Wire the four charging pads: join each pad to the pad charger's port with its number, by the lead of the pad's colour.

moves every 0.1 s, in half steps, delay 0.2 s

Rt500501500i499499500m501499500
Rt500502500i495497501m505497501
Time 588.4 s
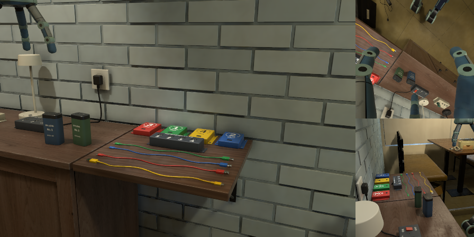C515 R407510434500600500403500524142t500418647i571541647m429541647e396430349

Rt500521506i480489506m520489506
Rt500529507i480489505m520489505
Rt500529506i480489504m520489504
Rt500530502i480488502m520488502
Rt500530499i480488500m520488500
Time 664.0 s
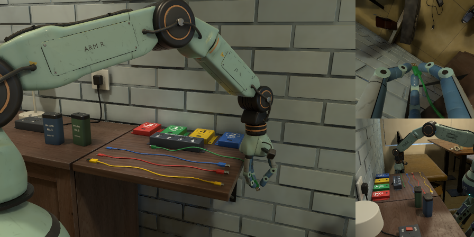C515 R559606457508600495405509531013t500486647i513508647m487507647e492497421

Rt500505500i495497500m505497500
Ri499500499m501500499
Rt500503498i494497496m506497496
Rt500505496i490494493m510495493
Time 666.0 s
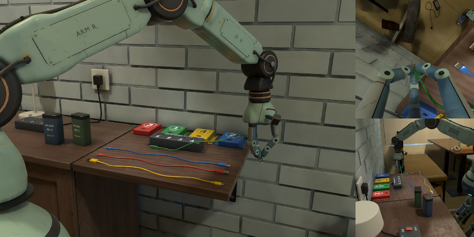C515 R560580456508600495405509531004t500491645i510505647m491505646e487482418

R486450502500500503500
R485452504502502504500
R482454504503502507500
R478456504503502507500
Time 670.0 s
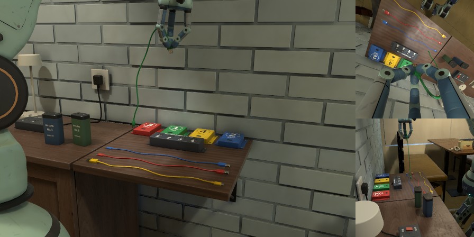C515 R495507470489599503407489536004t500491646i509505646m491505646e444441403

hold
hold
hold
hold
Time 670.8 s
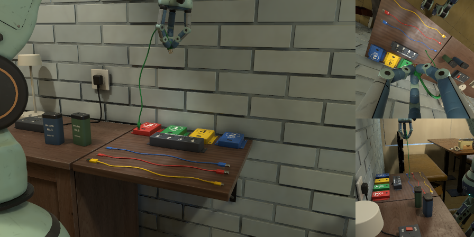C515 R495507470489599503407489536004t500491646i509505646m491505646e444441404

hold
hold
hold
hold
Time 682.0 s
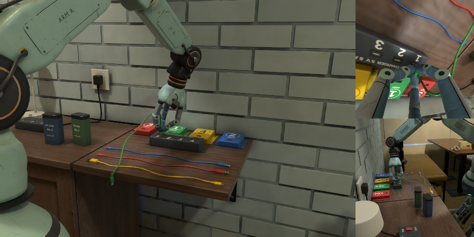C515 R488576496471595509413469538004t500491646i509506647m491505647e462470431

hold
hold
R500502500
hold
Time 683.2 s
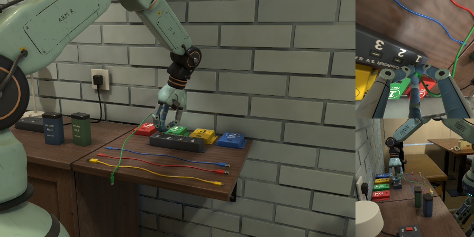C515 R488577496471595509412469537004t500492646i509506646m491506646e462470432

R500508500
hold
R500508500t500504497i491494495m509494495
R500506500
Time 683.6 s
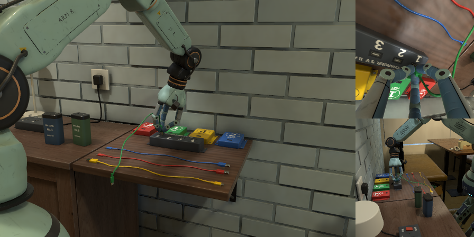C515 R488577496471595509412469537004t500492646i510506646m491506647e462471432

Rm509495495
Rt500504498i490496495
Ri490497496
Rm509497496
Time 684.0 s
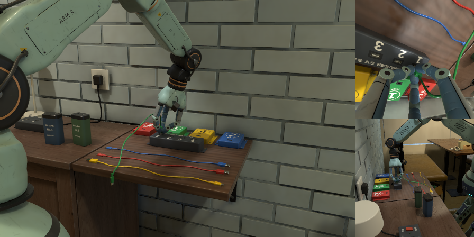C515 R488578496470595509412469537003t500492645i510504646m491504646e462471432

Rt500505498i489496495m511496495
Rt500506497i486495493m513495493
R500504500t500507497
R499506502i486495492
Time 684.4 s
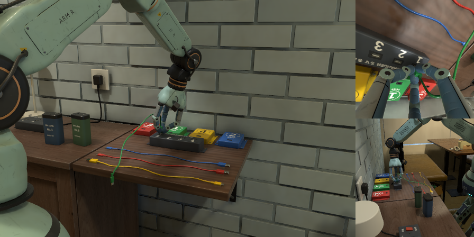C515 R488578496470595509412469537003t500492645i510504646m491505646e462471432

R497506500
Rm514494492
R499504502
hold
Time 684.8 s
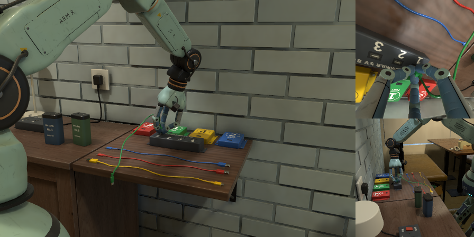C515 R488578496471595509412469537003t500493645i509505646m491505646e462471432

hold
hold
R500504500
R498506499
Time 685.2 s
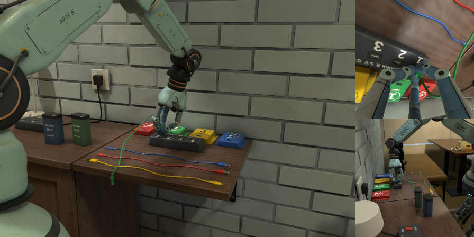C515 R488578496471595509412469537003t500493645i509505646m491505646e462471432

Rt500506497i485496493m514495493
R499506502
hold
R499508502
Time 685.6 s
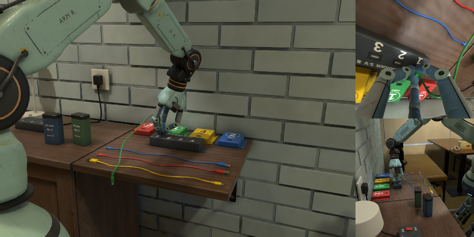C515 R488579496471595509412469537003t500493645i509505646m491505646e462471432

hold
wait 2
R499508502
hold
R499510502t500504497i485496491m514495492
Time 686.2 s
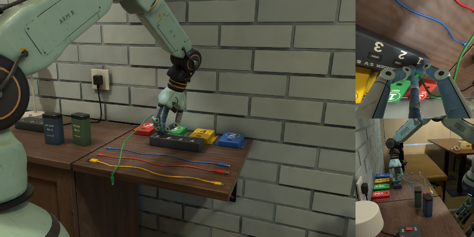C515 R488579496471595509412469537003t500493645i509505647m491505646e462472432

hold
R497510500
hold
hold
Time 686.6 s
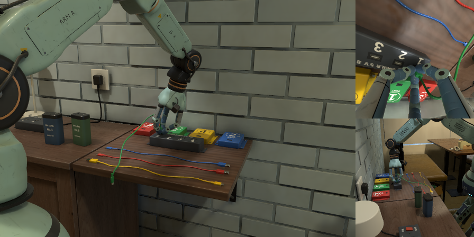C515 R488579496470595509412469537002t500493644i509505646m491505646e462472432

Rt500505498i482495491m517494491
R499510502t500508496i479493488m520492488
R499512502i478493487m521492487
Rt500508496
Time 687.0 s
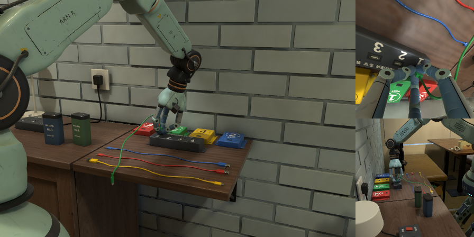C515 R488579496471595509412469537002t500493644i509505646m491505646e462472432

R497512500
R497514500
hold
hold
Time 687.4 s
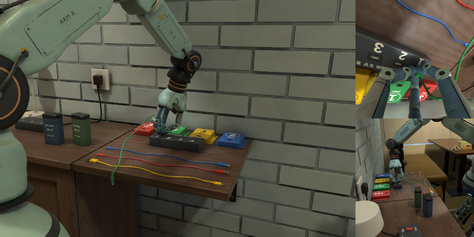C515 R488580496471595509412469537002t500494644i509505646m491505646e463472432

hold
R497508500t500504498i488496494m511496494
R496506502t500499500i499500500m501500500
R496502502t500498500i502501500m498501500
R496500502t500496500i503502500m497502500
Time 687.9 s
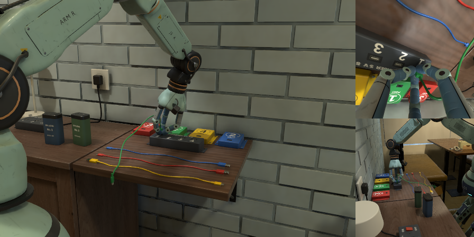C515 R488580496471595509412469537002t500494644i509505646m491505646e463472432

R496498502
R497496500
R500496500i500501500
R500496500i499500500
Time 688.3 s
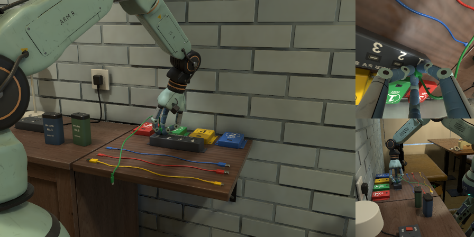C515 R487580496471595509412469537009t500490644i512507646m488507646e462472432

Rt500501500
hold
hold
Rt500496502i497498501m503498501
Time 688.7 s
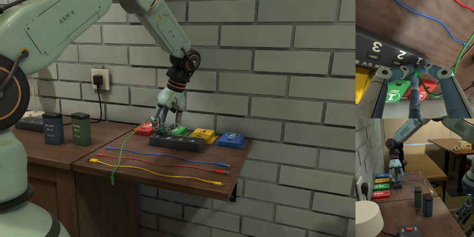C515 R487579496471595509412469537010t500490645i512507646m488507646e462471432

hold
Ri497498500m504498500
Rt500501500m503499498
Rt500505498i493496495m507496495
Rt500509496i488493492m512494492
Rt500509495i486492491m514493492
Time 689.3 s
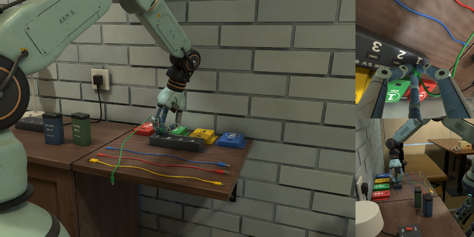C515 R487579496471595509412469537009t500487646i510506647m490506647e462471432

Ri487493492
R500500500
Rt500507497i487494493
R500502500
R500504500i487495493
R500506500
R500508500
R500508500
R500508500
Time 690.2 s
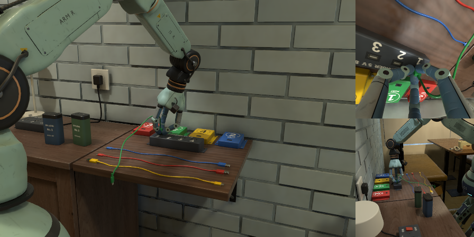C515 R487580496471595509412469537004t500491645i509504646m491505646e462472432

R497510500
hold
R497508500
Rt500504498i486495492
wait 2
R497506500i486496493m514495492
R497504500
R497502500
R497498500
R497494500
R497492500
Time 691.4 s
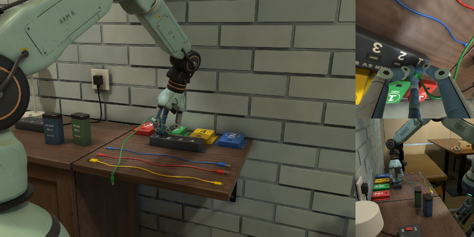C515 R487580496471595509412469537004t500491644i509504646m491504646e462472432

R499492502
R499492502
R500492500i485497492m515497492
hold
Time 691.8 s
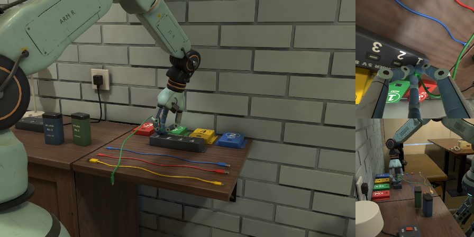C515 R487579496471595509412469537004t500491645i509504646m491503646e462471432

hold
R500498500t500504498i489497494m511497494
R500500500t500501499i496499498m504499498
Rt500499500i501501500m499501500
Rt500497500i503502500m497502500
Rt500495500i504503500m496503500
Rt500486501i511508500m489508500
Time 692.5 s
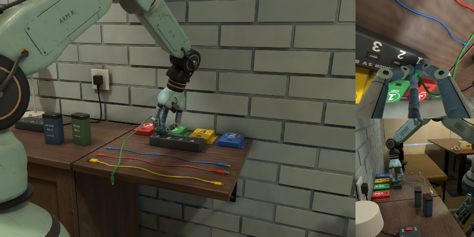C515 R487579496471595509412469537007t500489645i511504646m489504646e462471432

Rt500489501m491507501
R501492498i507505500
R505482496t500495502
R508466496
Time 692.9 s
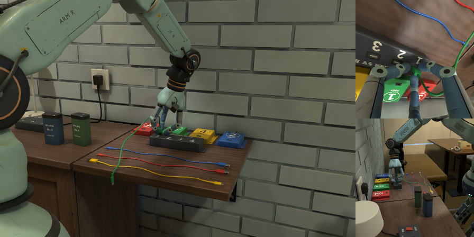C515 R487579496471595509412469537028t500479645i520511646m481510646e462471432

R510454497
R511448498
R510450497
R510454497
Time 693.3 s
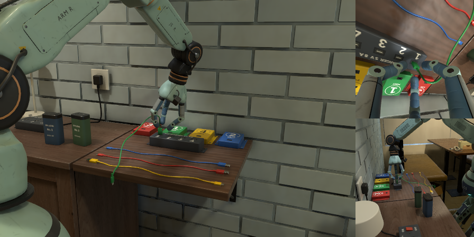C515 R489570495471595509412469537033t500475647i521512646m479511646e461467429

R512456497
R510466497
R507474497
R504486498
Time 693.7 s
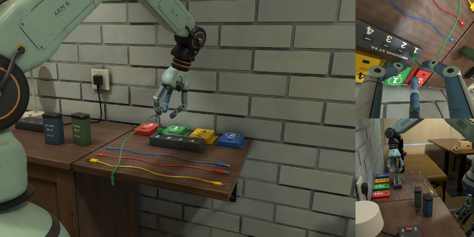C515 R491560494471595509412469537033t500475647i521512646m479512646e461464427

hold
R500500500
hold
hold
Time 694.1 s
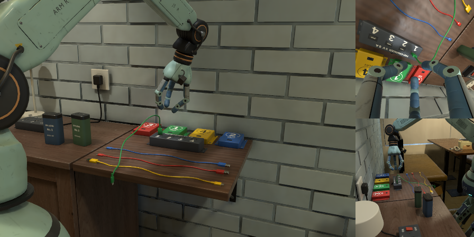C515 R492558494471595509412469537033t500475647i521512646m479512646e461463426

R496496492498506499500
R491492481497512498500
R488486469494520498500
R485484459492528497500
R482484453491530496500
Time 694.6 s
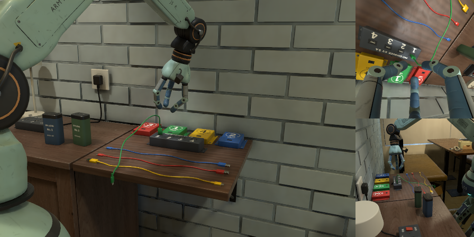C515 R491556490472596509416471546033t500475647i521512646m479512646e458459423

R481486452491532496500
R480490456491530496500
R479492458489530495500
R477494456489530495500
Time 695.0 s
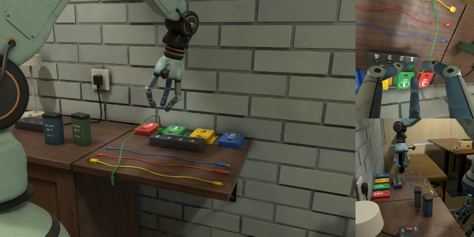C515 R487553480478597509429477566033t500475647i521512646m479512646e452450416

R478498455491530496500
R480498453490532497500
R478498455488532496500
R477500456489530495500
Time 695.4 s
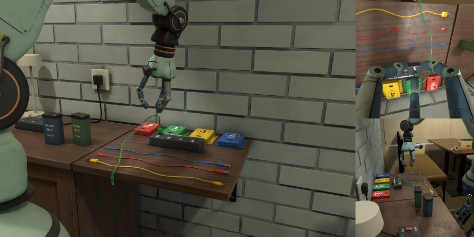C515 R482553470483598507446485583033t500475647i521512646m479512646e446444409

R479500458491530496500
R477504456491530496500
R474510457491532496500
R473514458491530496500
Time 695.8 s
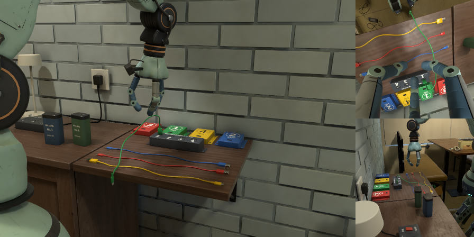C515 R477553460488599503467493594033t500475647i521512646m479512646e441440403

R474518457488530496500
R474522457488530496500
R473526458491532496500
R472532460491532496500
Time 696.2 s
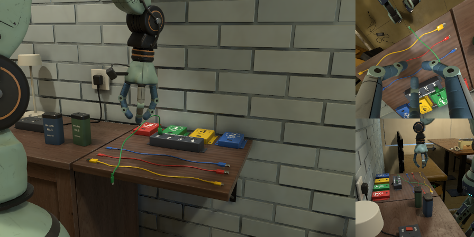C515 R471557451491600498489501599033t500475647i521512646m479512646e437437400

R469534461491530496500
R471538459491530496500
R472542457491530496500
R472540460491528496500
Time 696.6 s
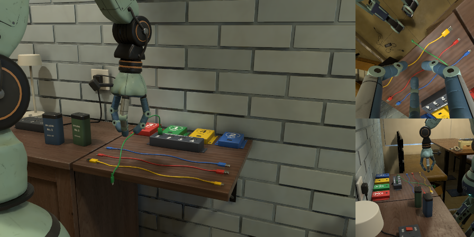C515 R465565441494600493514508599033t500475647i521512646m479512646e435437399

R473538466492526497500
R477532474492522497500
R482524480494516498500
R491512489
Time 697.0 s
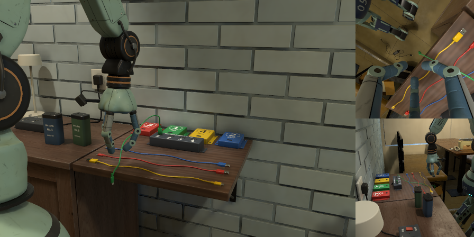C515 R459573434495599488533513593033t500475647i521512646m479512646e436438402

R496504495500502500500
R500500500
hold
hold
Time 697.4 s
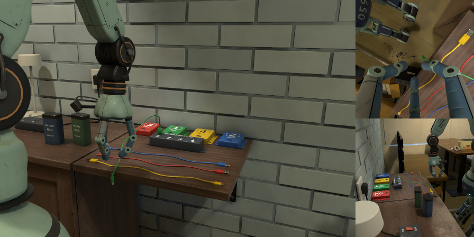C515 R458574432495599487536514592033t500475647i521512646m479512646e436438402

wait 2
Re494506491
R500498500e492510484
Re488512482
Re488514482
Re488518479
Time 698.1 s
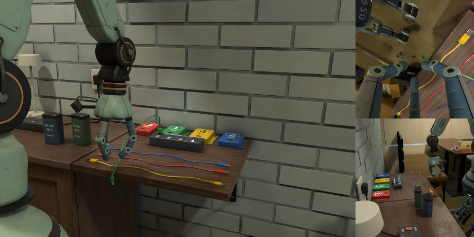C515 R458574432495599487536514592033t500475647i521512646m479512646e435440400

Re486520478
Re486522478
Re485524477
Re484526474
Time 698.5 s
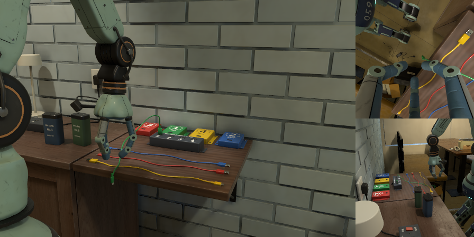C515 R458574432495599487536514592033t500475647i521512646m479512646e432444395

Re484528474
Re484530474
Re483532475
Re483532475
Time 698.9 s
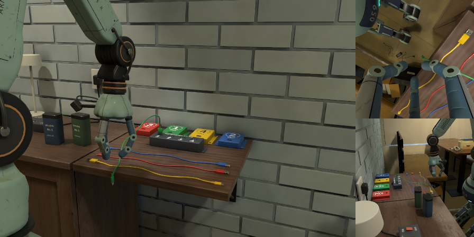C515 R458574432495599487536514592033t500475647i521512646m479512646e428450389

Re483534475
Re482536477
Re482538477
Re482538480
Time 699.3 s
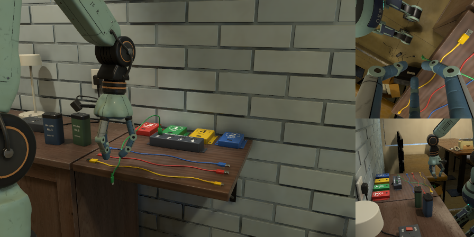C515 R458574432495599488536514592033t500475647i521512646m479512646e424458383

Re484538481
Re483540483
Re483542483
Re483542485
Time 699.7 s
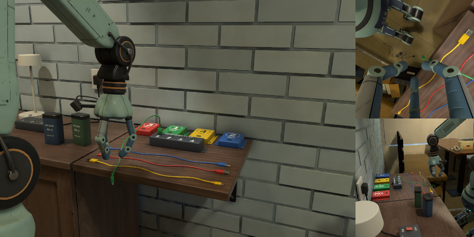C515 R458574432495599488536513592033t500475647i521512646m479512646e420466379

Re485542487
Re485542489
R500502500e489534492
Re494524495
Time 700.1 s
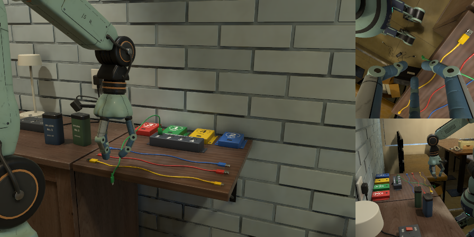C515 R458574432495599488536513592033t500475647i521512646m479512646e416476375

Re496518499
hold
Re498510499
hold
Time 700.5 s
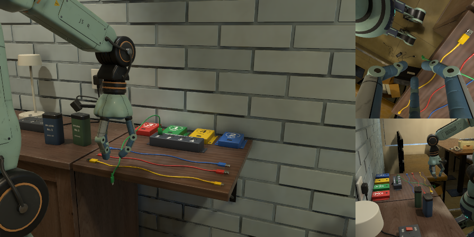C515 R458574432495599487536514592033t500475647i521512646m479512646e415480374

hold
hold
hold
R499506502504502498500t500506499i496498500m504498500
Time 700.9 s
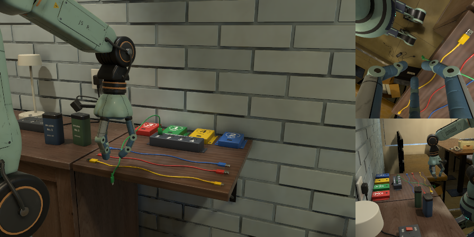C515 R458574432495599487536514592033t500475647i521512646m479512646e414481374

R497512500508502496500
R496518499514504495500t500505500i496498500m504498500
R496522499519506491500t500501500i498500500m501500500
R494522498520506490500t500503499i496498498m505498498
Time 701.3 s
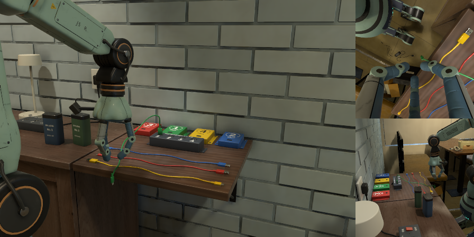C515 R457577433497600493538507592024t500481646i518510646m483510646e413481372

R493522500519506491500t500501500i498499500m502499500
R494522501519506491500t500503499i496498498m504497498
R496522499519506491500t500506497i492495496m508495496
R494522498519504491500t500499501i501501501m499501501
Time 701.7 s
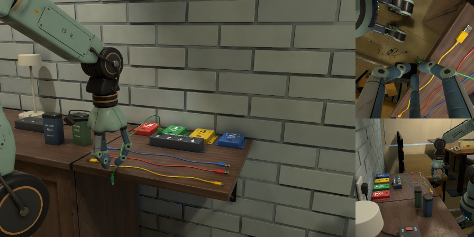C515 R456582433504600508543491590019t500483646i515509646m486508646e408481365

R494520501517504493500t500501500i498499500m502499500
R496516502514504495500t500504499i495497498m505497498
R497510500508502496500t500498501i502501502m497502502
R500504500504502498500
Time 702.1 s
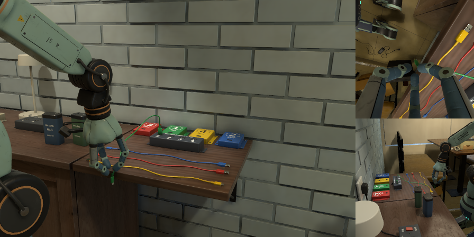C515 R456586433510598520545478587011t500485645i511507644m489506645e405482359

hold
R500500500m497501501
hold
R500502500
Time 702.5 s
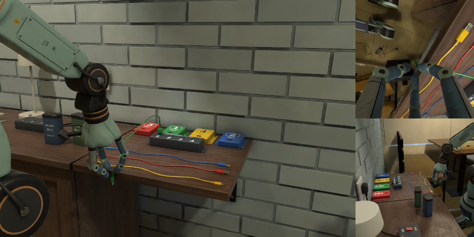C515 R456587433511597521546476586019t500482647i515508647m485509647e405483359

R502506501
R500510503
R499516504
R501522506
R501522506
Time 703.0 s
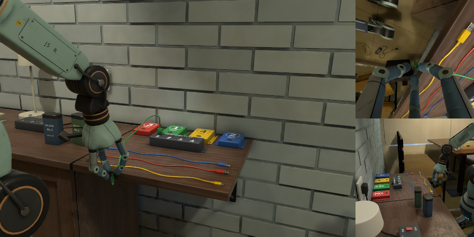C515 R456589434511597521546476586019t500482647i515509647m485508647e406482360

R499518504
R500514503501498498500
R500510503
hold
